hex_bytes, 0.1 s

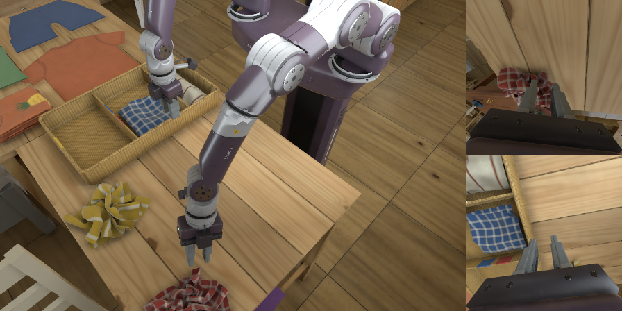R -190 669 682, 0 100 0, 69 0 -72, 28. L -89 759 272, -10 93 -36, 93 22 30, 29. Base. Camera 831, 0 79 61, 100 1 0

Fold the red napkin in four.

800800800800800800B277F381A8018568238CEB1A800800800
